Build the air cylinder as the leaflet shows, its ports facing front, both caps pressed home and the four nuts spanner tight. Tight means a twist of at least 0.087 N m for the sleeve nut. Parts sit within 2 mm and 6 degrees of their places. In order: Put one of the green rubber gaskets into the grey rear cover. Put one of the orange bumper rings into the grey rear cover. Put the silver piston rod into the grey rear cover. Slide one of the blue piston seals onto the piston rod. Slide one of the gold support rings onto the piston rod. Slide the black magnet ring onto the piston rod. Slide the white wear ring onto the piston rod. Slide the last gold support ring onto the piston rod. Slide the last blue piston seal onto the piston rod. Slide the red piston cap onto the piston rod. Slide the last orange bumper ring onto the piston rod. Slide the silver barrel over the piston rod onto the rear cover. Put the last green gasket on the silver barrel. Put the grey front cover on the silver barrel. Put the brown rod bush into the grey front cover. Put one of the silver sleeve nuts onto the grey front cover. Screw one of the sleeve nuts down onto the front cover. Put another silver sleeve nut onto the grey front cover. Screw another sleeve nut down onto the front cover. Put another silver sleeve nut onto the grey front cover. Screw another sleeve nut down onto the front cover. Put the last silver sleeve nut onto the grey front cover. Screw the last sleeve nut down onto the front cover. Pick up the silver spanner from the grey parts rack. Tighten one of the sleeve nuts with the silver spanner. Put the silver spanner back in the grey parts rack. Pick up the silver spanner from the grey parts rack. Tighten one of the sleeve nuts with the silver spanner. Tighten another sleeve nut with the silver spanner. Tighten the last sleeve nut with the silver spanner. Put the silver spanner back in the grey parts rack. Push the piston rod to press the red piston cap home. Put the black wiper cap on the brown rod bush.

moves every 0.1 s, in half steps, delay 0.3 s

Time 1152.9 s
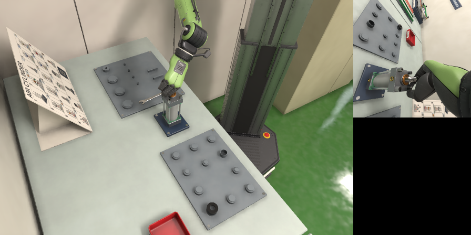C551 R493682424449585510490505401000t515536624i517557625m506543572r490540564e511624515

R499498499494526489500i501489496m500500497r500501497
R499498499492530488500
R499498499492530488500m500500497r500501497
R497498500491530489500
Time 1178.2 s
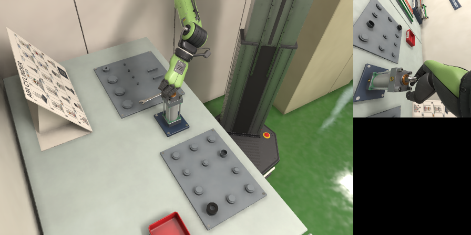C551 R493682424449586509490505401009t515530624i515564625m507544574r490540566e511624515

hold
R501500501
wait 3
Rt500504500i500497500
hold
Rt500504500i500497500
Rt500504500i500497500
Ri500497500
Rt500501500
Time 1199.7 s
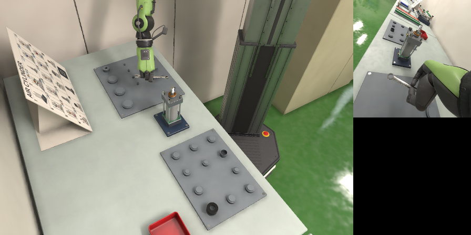C551 R477702462502599512500512401000t518534607i519554607m507544565r490542557e488588512

R498512517504528501500
R498512517503530500500
R499510516501530501500
R499510516501528501500
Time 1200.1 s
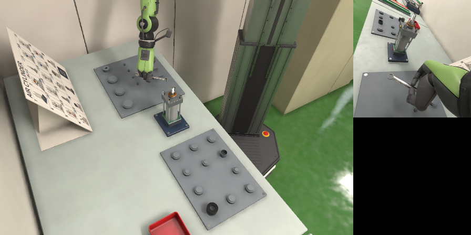C551 R477705466504599515480515403000t518534607i519554607m507544565r490542557e490590515

R499510516503528503500
R499510516504528501500
R499508516503528500500
R499508516501528501500
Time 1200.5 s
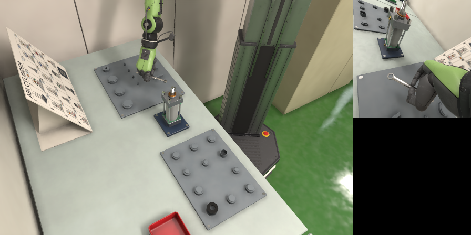C551 R477707469507599515460516410000t518534607i519554607m507544565r490542557e492592519

R501508520500528503500
R503506521500528503500
R504506520500528503500
R502506518500528503500
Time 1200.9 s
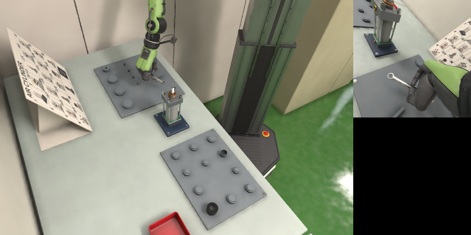C551 R477709473509598515442518421000t518534607i519554607m507544565r490542557e493594521

R501506520500528503500
R501504520500528503500
R504504520500528503500
R505504521499530504500
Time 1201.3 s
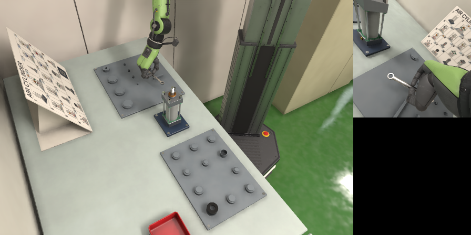C551 R477711477510599514426517434000t518534607i519554607m507544565r490542557e495596524

R504504522499530504500
R504502522499528504500
R505502521500526506500
R505502521500528506500
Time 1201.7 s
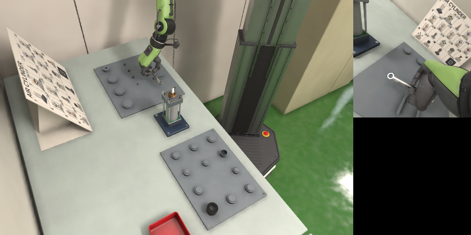C551 R478712481511599511414515451000t518534607i519554607m507544565r490542557e497598527

R506502524499528504500
R506502524499528504500
R506502524500528506500
R507500522500526506500
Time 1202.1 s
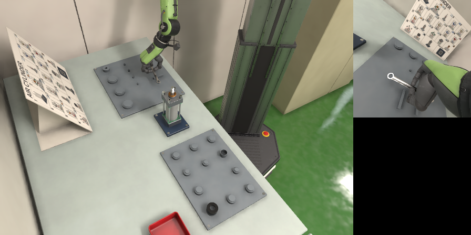C551 R479712485509599509406512467000t518534607i519554607m507544565r490542557e499599529

R507498519500524506500
R507498517499518504500
R503498511500512503500
R502500507
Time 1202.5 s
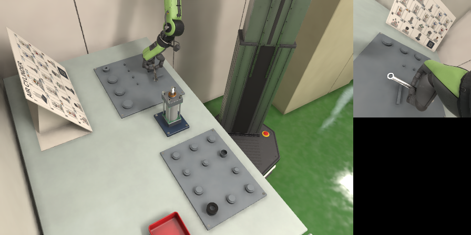C551 R480712490507600506401507489000t518534607i519554607m507544565r490542557e502602532

R501500501500502500500
hold
hold
hold
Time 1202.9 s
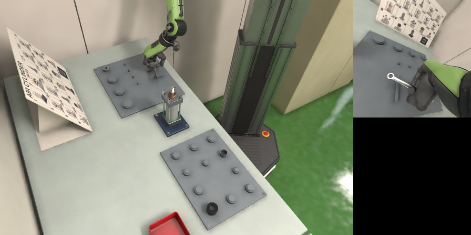C551 R480712492505600506400506496000t518534607i519554607m507544565r490542557e503602533

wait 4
R500504500
R500516500e503518500
R500530500e500532500
R501536499e499536499
R501526499e499526499
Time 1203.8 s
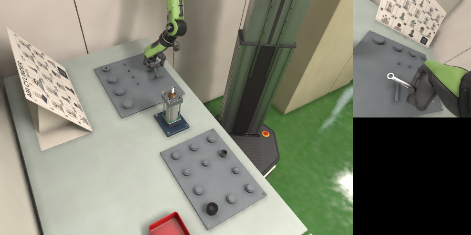C551 R480713492506600506400506497000t518534607i519554607m507544565r490542557e503604533

Re499512499
R500502500
hold
hold
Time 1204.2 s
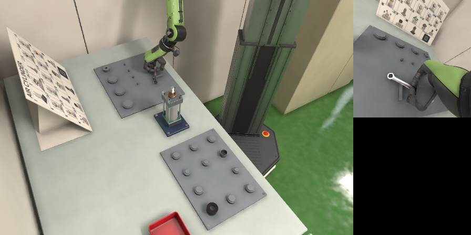C551 R480719492506600505400506497000t518534607i519554607m507544565r490542557e503609533

hold
hold
R500504500
Re499504499
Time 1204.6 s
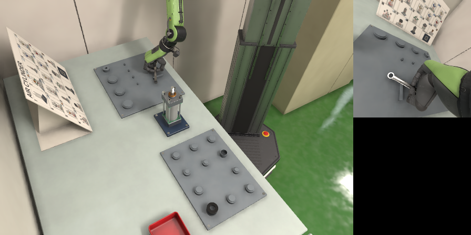C551 R480719492505600505400506496000t518534607i519554607m507544565r490542557e503609533

hold
hold
hold
hold
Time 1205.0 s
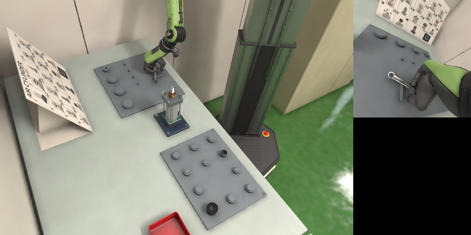C551 R480720492506600505400506497000t518535606i519554607m507544565r490542557e503610533

Rt501502498i500499500
Rt499500500i500499500
Rt500498500i500502500
Rt500497500i500503500
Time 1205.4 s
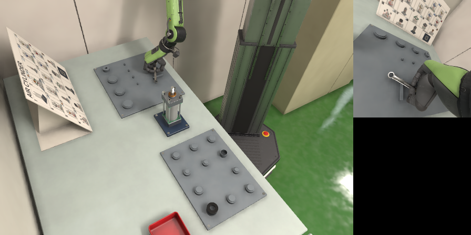C551 R480720492506600505400506496000t518535606i519554608m507544565r490542557e503610533

Rt500495501i499504499
Rt500493500i499510500m500500503r500499502
Rt500495501i499510500m500499506r500499505
Rt500497499m500500506r500499506
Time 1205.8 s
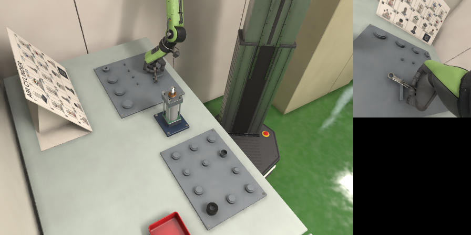C551 R480720492505600505400506496005t517531607i519557608m507544565r490542557e503610533

Rm500500505r500499505
Rt500500499m500500503r500499504
Rm500500502
Rr500500501
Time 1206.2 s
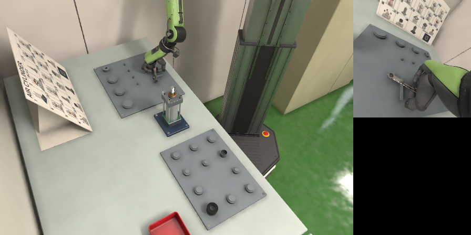C551 R480720492506600505400506496015t517526606i518567608m507544572r490541564e503610533

Rm500500501
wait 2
R500496500
R501482499e500484500
R501468499e501470501
R500462500e504462501
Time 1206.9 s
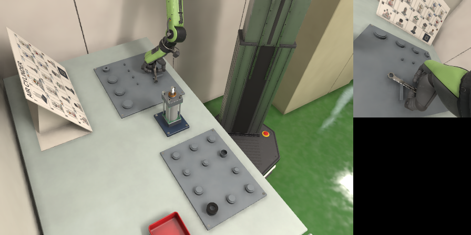C551 R480720492505600505400506496014t517526606i518567608m507543574r490540566e503610533

R501468501e501468501
R500480500e500482500
R500494500e500494500
Re499500499
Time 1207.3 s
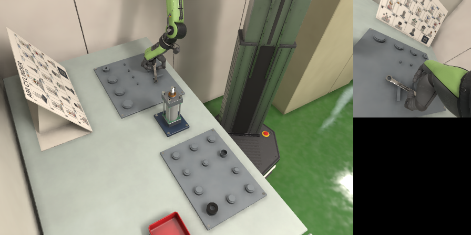C551 R480713492505600505400506496014t517526606i518567608m507543574r490540566e503603533

hold
hold
hold
Rt500499503i499503504m500500502
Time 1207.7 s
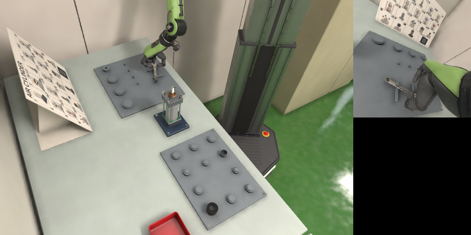C551 R480712492506600505400506497014t517526606i518567608m507543574r490540566e503602533

Rt500491512i500513514m499503518
Rt500477518i501527517m498518539
Rt499468513i503529511m499550545
Rt500473505i505520503m501553531
Rt498486499i506508499m502537510
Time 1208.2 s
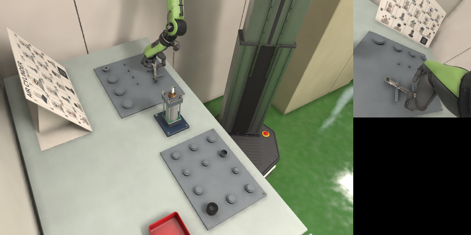C551 R480712492506600505400506496025t518520615i517577619m506544586r490540566e503602533

Rt498494498i504504498m501520500
hold
hold
R501500499500502500500t500501500i500502499m500499500
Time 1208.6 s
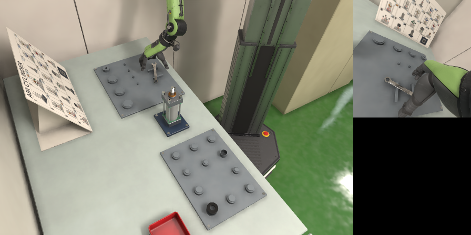C551 R480712492506600505400506496095t516489624i523601626m506599626r490540566e503602533

Rt500511501i500494499m500490500
R501500499499504501500t500515501i500492499m500488500
R503498500499506501500t500516501i501492499m500488500
R503498500499506501500t500514500i501490499m500488500
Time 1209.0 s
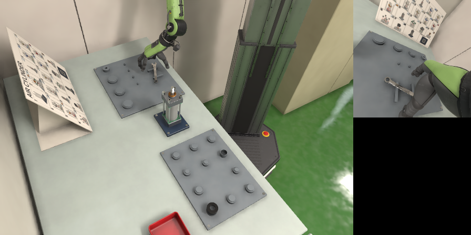C551 R480712492505600505400506497096t515489623i523600626m506605625r490540566e503602533

R501500501499504501500t500514500i500487500m500488500
R501500499497504500500t500512500i500487500m500488500
Rt500511500i500487500m500488500
R500500500499502501500t500509500i500488500m500488500
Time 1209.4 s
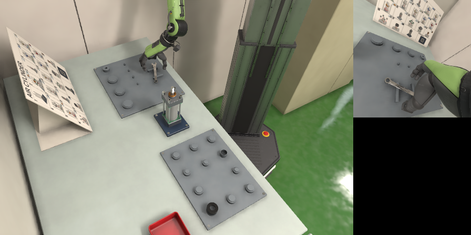C551 R481712492505600504400505501063t515509624i524587625m506588625r490540566e504603533

R500500500t500508500i500488500m500488500
Rt500507500i500495500m500495500
R501498501500500500500t500502500i500496500m500495500
Rt500503500m500497500
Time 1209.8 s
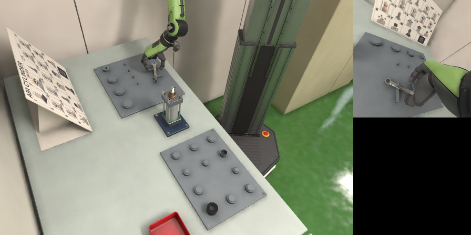C551 R481712492505600503400504503034t515523624i524570625m506572625r490540566e504603533

R500500500t500503499m500498499
Rt501512497i499494498m500494498r500501498
Rt500502500i500499500m500499500r500500501
R500510500t500506498i499497499m500496499r500500499e500510500
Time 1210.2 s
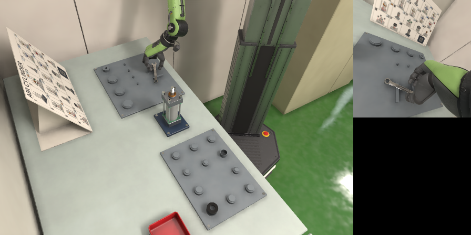C551 R481712492505600503400504503023t515527624i524565625m506566625r490540566e504603533

R500524500t499495502i500503501m500502501r500500501e500524500
R501530501e500532500
R501524501r500500501e499524499
hold
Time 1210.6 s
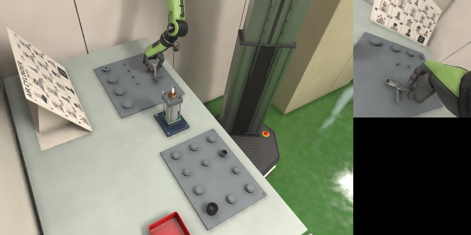C551 R481713492505600503400504503012t515535623i523562624m506562624r490540565e504605533

R500502500
hold
Rm500502501
hold
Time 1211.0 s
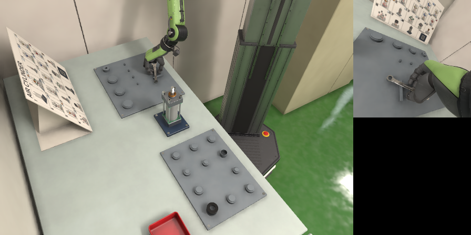C551 R481717492504600503400504503020t515529625i523564625m506564625r490540566e504608533

Rt500507500i500496500m500497501
Rt500506500m500496501
Rt500506500i500495500m500495500
Rt500506500i500495500m500494500
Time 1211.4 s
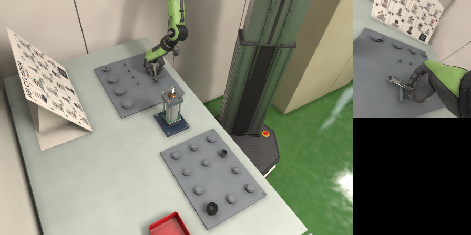C551 R481717492504600503400504503018t515531625i523564625m506563625r490540566e504608533

Rt500501500i500495500m500499500
Rt500500499i500495500
Rt501506498i500499499m500497498
Rt501512497i499498499m500494498r500500498
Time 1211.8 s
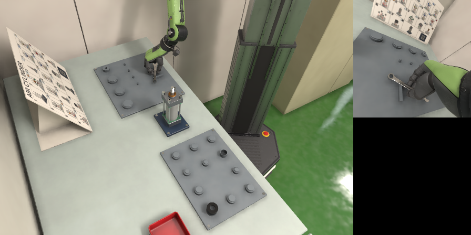C551 R481717492504600503400504503008t515535625i524558626m506559626r490540566e504608533

Rt501515496i499497498m500494497r500500497
Rt501516495i499493498m500492497r500500497
Rt502521492i498489496m499489495r500500497
Rr500500497
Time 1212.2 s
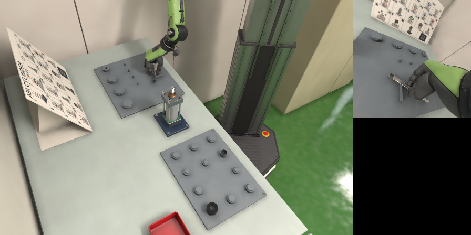C551 R481717492505600503400504503007t515537625i523558626m506558626r490540565e504609533

Rr500500497
Rr500500497
Rr500501497
hold
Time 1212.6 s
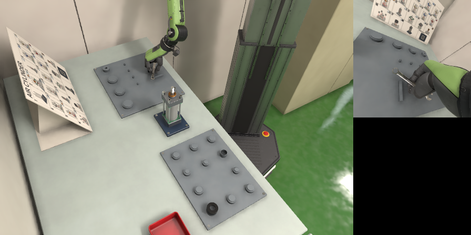C551 R481717492505600503400504503000t515546622i523554624m506552623r490540561e504609533

R500496500r500501498
R500486500r500501498e500488500
R500470500e501472501
R501460499r500501499e503462500
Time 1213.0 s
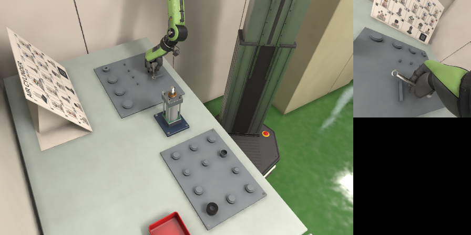C551 R481717492505600503400504503000t515546622i523554624m506552623r490542557e504608533

R501460499e501462501
R501470501e500472500
hold
R500498500
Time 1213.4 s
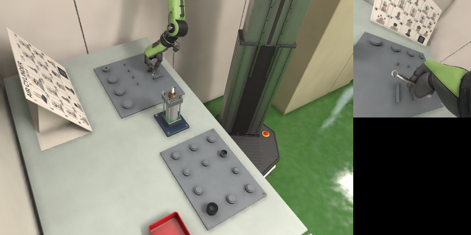C551 R481711492505600503400504503000t515546622i523554624m506552623r490543556e504603533

hold
hold
hold
R501494499501500501500
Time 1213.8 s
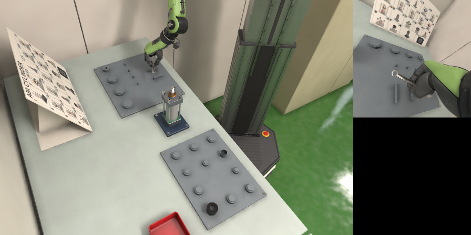C551 R481709492505600503400505503000t515546622i523554624m506552623r490543556e504600533

R501488499502502504500
R501480499503502505500
R503474500505502507500
R503470500505502507500
R504472498505502507500
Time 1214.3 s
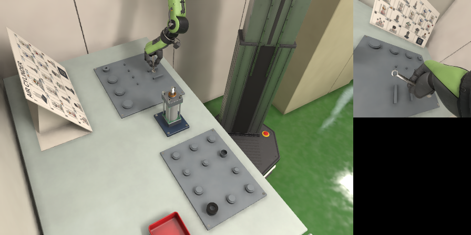C551 R481707491503600504400503504000t515546622i523554624m506552623r490543556e503598532

R503478497503502505500
R501484499
R501492501501500501500
hold
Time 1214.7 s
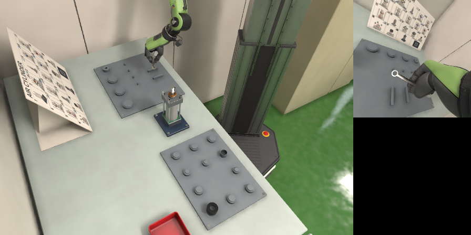C551 R481701491498600507400498505000t515546622i523554624m506552623r490543556e500595531

hold
hold
R500504500
R500518500e500518500
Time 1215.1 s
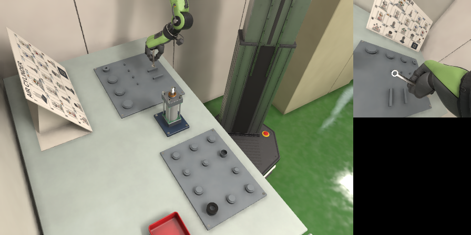C551 R481700491497600508400496505000t515546622i523554624m506552623r490543556e500594530

R500534500e500536500
R500548500e503550503
R500552500e507556504
R503550500e506552503
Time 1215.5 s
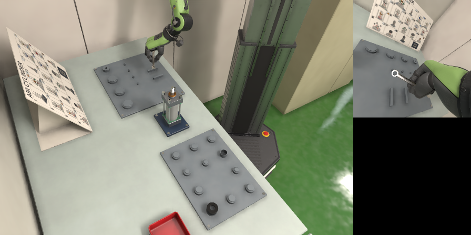C551 R481702491497600508400496505000t515546622i523554624m506552623r490543556e500596531

R503540500e497540497
R501524501e490522493
R500508500
hold
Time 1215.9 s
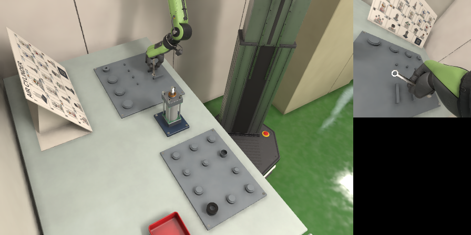C551 R481713491497600508400497505000t515546622i523554624m506552623r490543556e501606531

hold
hold
hold
R500504500
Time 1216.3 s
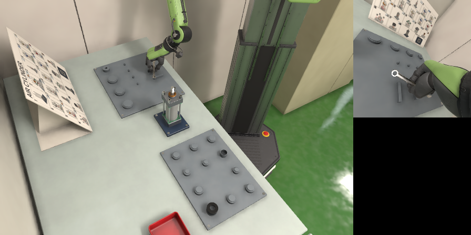C551 R481715491497600508400496505000t515546622i523554624m506552623r490543556e500609530

R500512500e500514500
R500520500e499520499
R501518501e497518497
hold
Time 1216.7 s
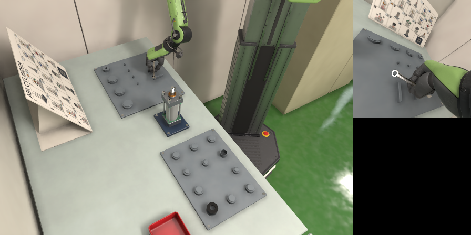C551 R481716491497600508400496505000t515546622i523554624m506552623r490543556e500610531

hold
hold
hold
Rt502512495
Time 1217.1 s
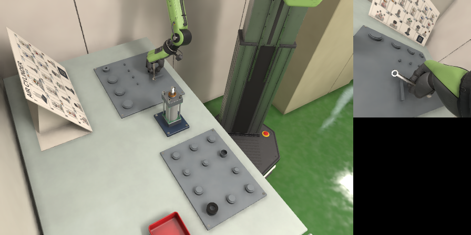C551 R481718491497600508400496505000t515546622i523554624m506552623r490543556e500612530

Rt501509496i500495498m500497498r500500502
Rt500499500i501500500m500502501r500499505
Rt500491502i501504501m501506502r500500507
Rt499489502i500504501r500497507
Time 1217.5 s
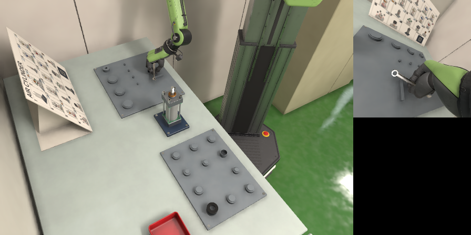C551 R481718491497600508400496505000t515546622i523554624m506552623r490543556e500612530

Rr500498506
Rt500495501i500503501m500503501
Rt500497500i500503500m500503500
hold
